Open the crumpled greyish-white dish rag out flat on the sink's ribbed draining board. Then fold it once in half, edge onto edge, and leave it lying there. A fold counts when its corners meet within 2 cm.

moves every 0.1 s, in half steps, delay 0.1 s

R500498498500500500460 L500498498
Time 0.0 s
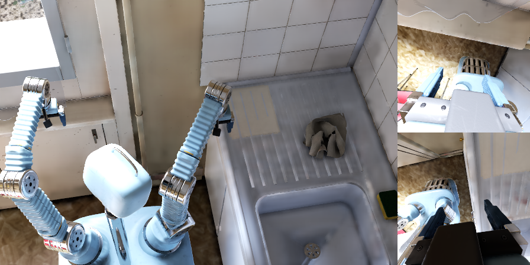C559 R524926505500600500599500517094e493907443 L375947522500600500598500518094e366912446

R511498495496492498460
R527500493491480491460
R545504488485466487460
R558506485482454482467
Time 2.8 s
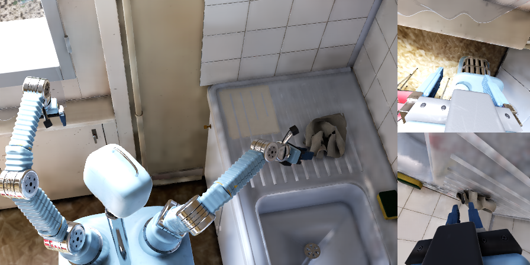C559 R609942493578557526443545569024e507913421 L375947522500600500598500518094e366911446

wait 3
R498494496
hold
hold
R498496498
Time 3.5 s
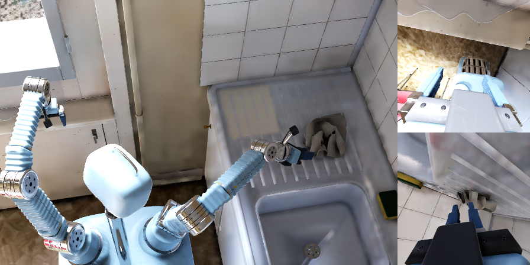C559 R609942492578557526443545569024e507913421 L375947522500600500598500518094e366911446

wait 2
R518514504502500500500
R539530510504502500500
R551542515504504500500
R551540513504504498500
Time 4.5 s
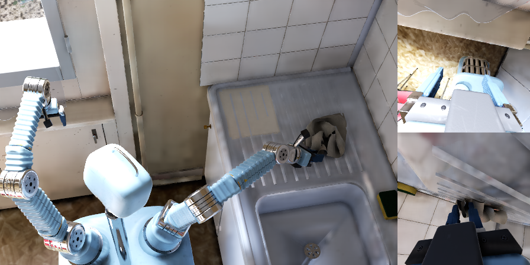C559 R622953496578557526446543572024e514912431 L375947522500600500598500518094e366911446

hold
hold
R498498498500500500476
hold
hold
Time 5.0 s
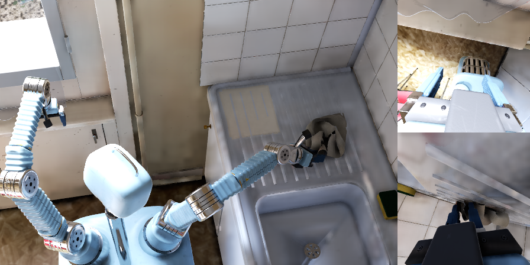C559 R623954496578556526446543572014e514912432 L375947522500600500598500518094e366911446

R500496498
hold
hold
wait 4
R482466494505502494500 L518494496506510501460
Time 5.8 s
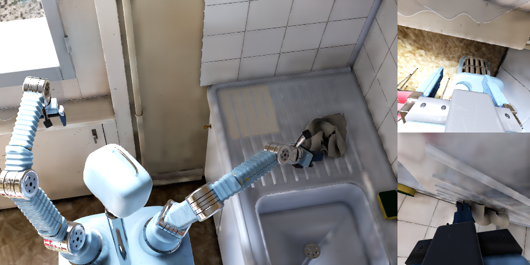C559 R623954496578556526446543572002e514912432 L375947522500600500598500518094e366911446

R465436489509504489500 L539492494514522501460
R451410487515504487500 L563488490520532500460
R448402493523502490500 L577490491522534498462
R452406499537502495500 L585490494527540494500
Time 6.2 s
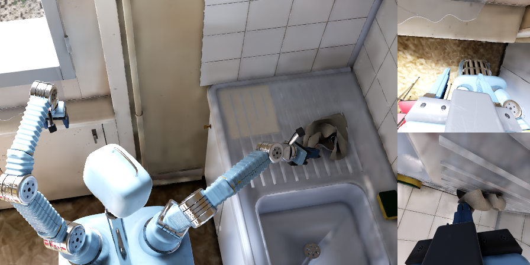C559 R616941495582549528450541576002e509912427 L384946521500600509600500502057e366911442

R457414504550500501500e468510457 L583490496531546491500
R457414506558500502500 L585490494533550487500
R455408508560500502500 L593490495533550487500
R453404510562500502500 L599488493533550487500
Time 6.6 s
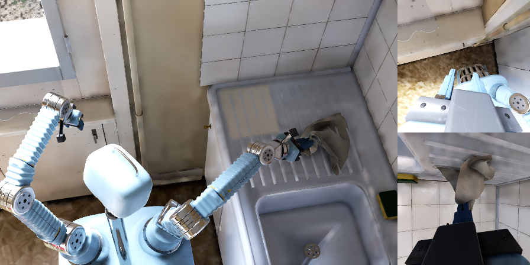C559 R607924496583537542451513586002e502914418 L401944520511595528596497471041e365911434

R453404512560498504500 L605488492534550485500
R451406513557496509500 L605486490532548483500
R450412517555492515500 L603486490528544481500
R452422520550486525500 L599484491524540476500
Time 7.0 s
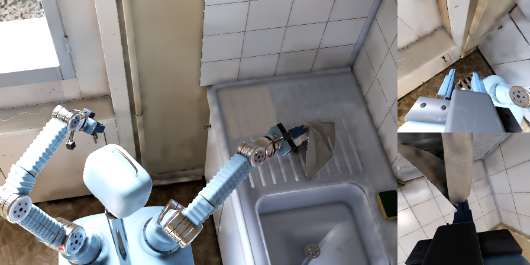C559 R598906498581522555450477583002e497916412 L421942519531586541581498441041e363911429

R454430522545480532500 L593484491523536474500
R454432520543476536500 L591484489521534472500
R452432522543474536500 L592484487519534470500
R449432525543474536500 L591482489519534470500
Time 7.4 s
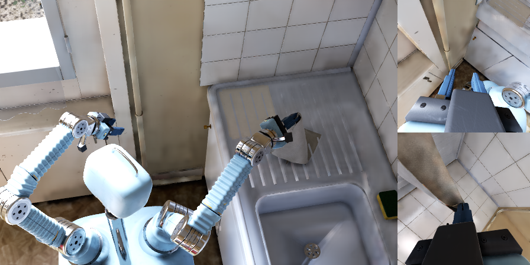C559 R587891503566518573450438561002e506920406 L442940516558570541561496421041e363912428

R449432525543476538500 L591482489519536470500
R451436526543476538500 L589482488519536470500
R451438526541476536500 L588482488517534469500
R453442526539476536500 L584482488517532469500
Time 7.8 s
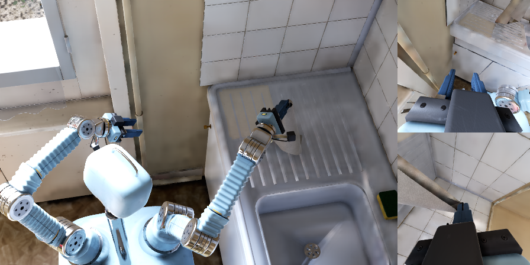C559 R579881508551512585460416536002e511922406 L458937514576555534543497410041e364911430

R453446526536474540500 L582482488517530471500
R453452528524468542500 L577484491513522471500
R451458527514462544500 L575484493509514471500
R451464527506460545500 L571484495507510471500
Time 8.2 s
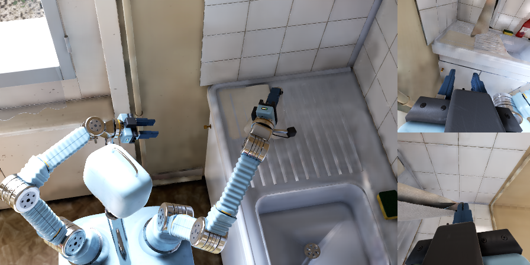C559 R570871513531505595481402512002e518922408 L474934512590536524526499403041e369910437

R449466527504460545500 L567484494505508470500
R449468527504458545500 L565484494505510470500
R451470527504458545500 L565484494505510472500
R453472526504458545500 L563484494507510473500
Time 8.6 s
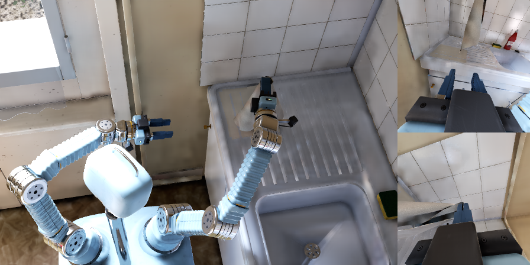C559 R561865519502508600509401508002e527921418 L488932511597517518519499402041e374909444

R453472526504460545500 L561484494507508473500
R456474520504462541500 L555486495505508472500
R460474518505466537500 L549486495504506476500
R471480513503474528500 L539488496504506480500
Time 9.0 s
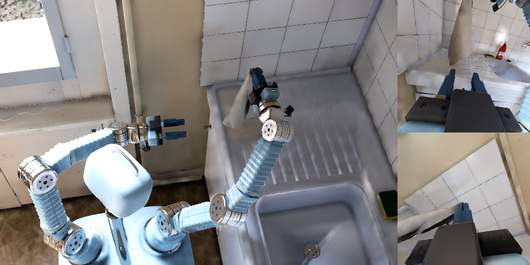C559 R551860524471501596537408512002e535921431 L501930511599498513513499401041e382910455

R477482510502480522500 L527490494503504486500
L512492497
R492494499 L504496496
L498496498500500498500
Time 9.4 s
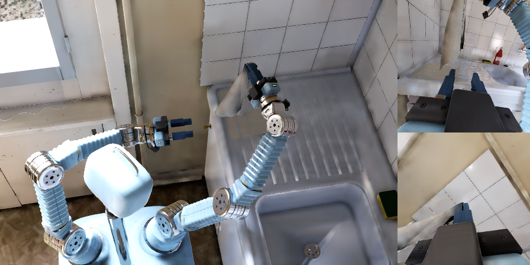C559 R548858526463497593545412515002e536922434 L505929510599492511511500401041e385911458

hold
hold
hold
R498496498
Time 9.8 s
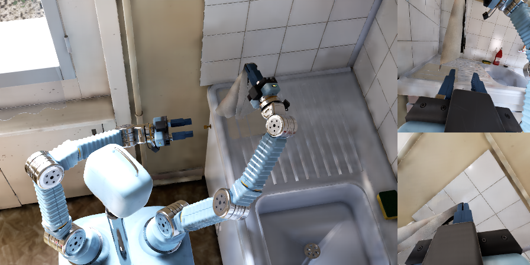C559 R548858526463497593545412515002e536922434 L505929510599491511511500401041e385911458

L498496496
L499494494
hold
L498494496
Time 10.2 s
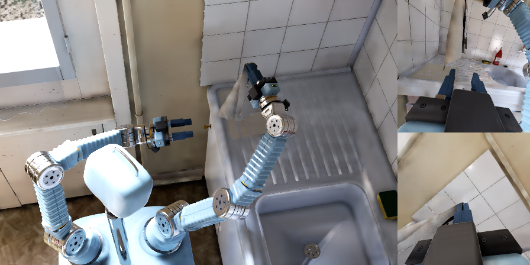C559 R548858526463497593545412515002e536922434 L505928510599491511511500401041e385911457

hold
hold
hold
hold
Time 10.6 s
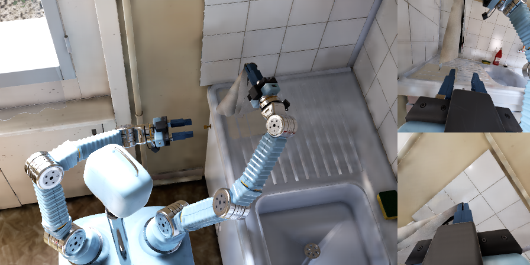C559 R548858526463497593545412515002e536922434 L505928510599491511511500401041e385911457

hold
hold
hold
hold
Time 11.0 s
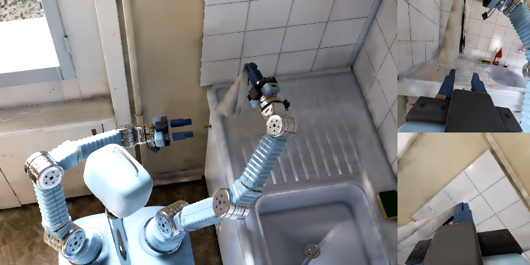C559 R548858526463497593545412515002e536922434 L505928510599491511511500401041e385911457

hold
hold
hold
hold
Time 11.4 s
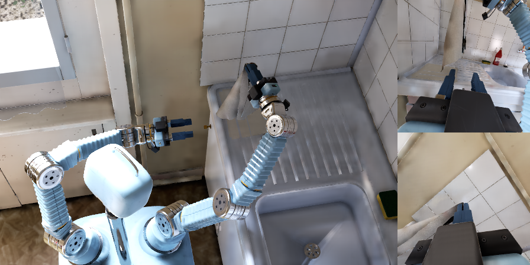C559 R548858526463497593545412515002e536922434 L505928510599491511511500401041e385911457

hold
hold
hold
hold
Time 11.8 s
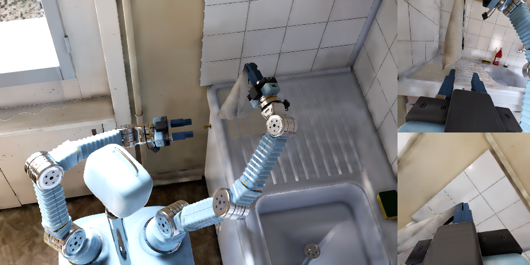C559 R548858526463497593545412515002e536922434 L505928510599491511511500401041e385911457

hold
hold
hold
hold
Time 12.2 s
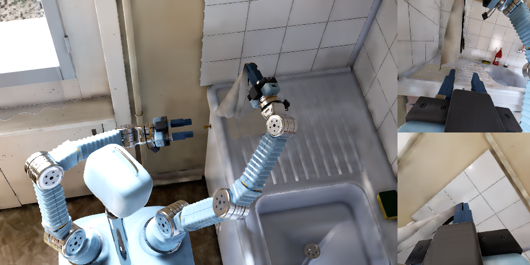C559 R548858526463497593545412515002e536922434 L505928510599491511511500401041e385911457

hold
hold
hold
hold
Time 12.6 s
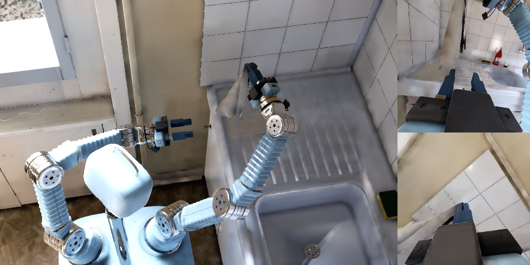C559 R548858526463497593545412515002e536922434 L505928510599491511511500401041e385911457

hold
hold
hold
hold
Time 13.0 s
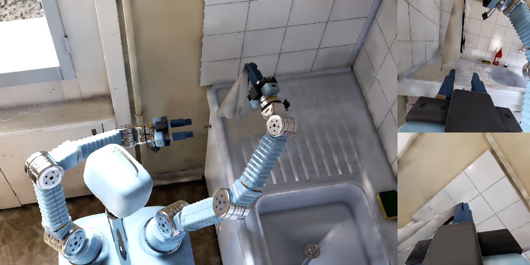C559 R548858526463497593545412515002e536922434 L505928510599491511511500401041e385911457

hold
hold
hold
hold
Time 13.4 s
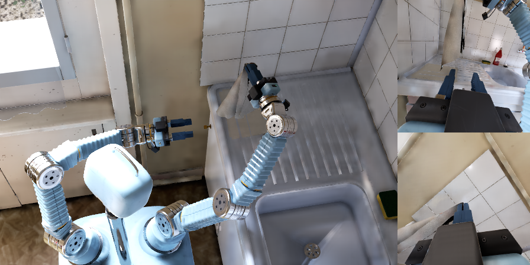C559 R548858526463497593545412515002e536922434 L505928510599491511511500401041e385911457

hold
hold
hold
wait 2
R498496498500504502500 L506496499500500498486
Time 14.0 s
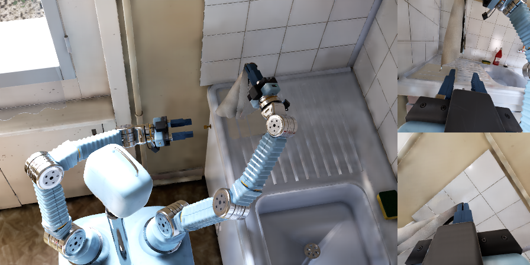C559 R548858526463497593545412515002e536922434 L505928510599491511511500401041e385911457

R496494498500508502500 L516494502503500494500
R496492496500514500500e480494476 L526490502503498490500e527502513
R496490496500518500500e475492471 L530488505503498488500e533504513
R494490495500520500500 L534486505503496486500
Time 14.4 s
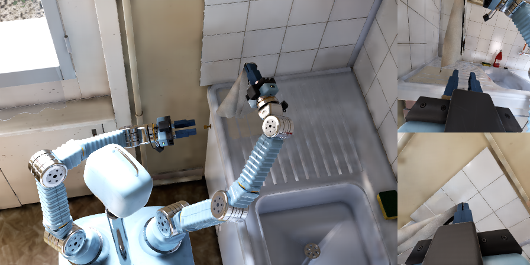C559 R548858526469497595546412512002e535921432 L509927510598487511511500401027e387911459

R494490495502522500500 L539488508503496486500
R494490495502524500500 L542488506504496484500
R494488495500524500500 L542486506504496484500
R492488495500524500500 L540486506504496484500
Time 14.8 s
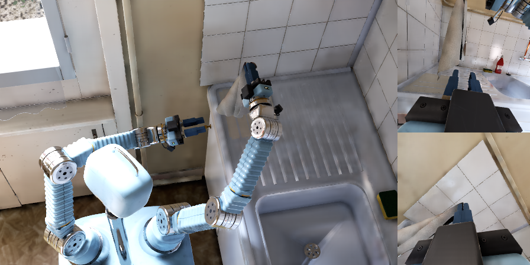C559 R548856525484497599548412505002e529920426 L517925512596477513513502401027e395913463

R494488495500522500500 L539486508504496484500
R495490493500522500500 L540486506504496484500
R494490495500522500500 L537486508503496486500
R497490494502520500500 L534488505505496488500
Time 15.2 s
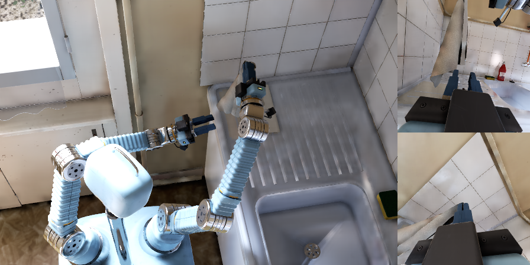C559 R547855525500497600548412498002e522918422 L525923514593467515516503401027e403915467

R497492494502518500500 L528488505503496488500
R497492494500514500500 L522492502503498490500
R496492496500510500500 L516492500
R496494498 L508494501500500496500
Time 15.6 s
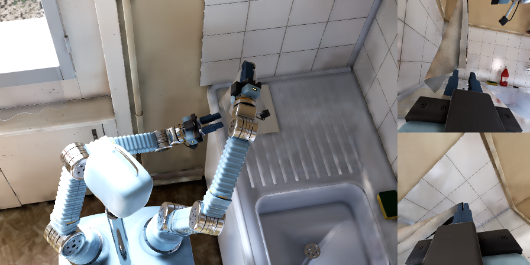C559 R546854524512497599547412492002e515916420 L531921515590460515518504402027e411919470

hold
hold
R498496498
hold
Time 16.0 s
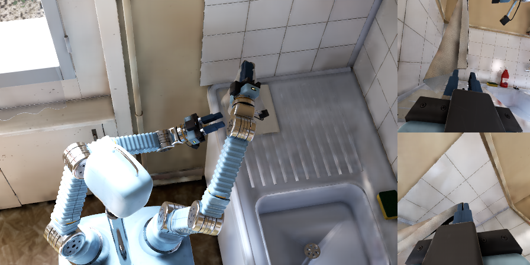C559 R546854524512497599547412492002e515916420 L531921515590459515518503402027e412919471

hold
hold
hold
hold
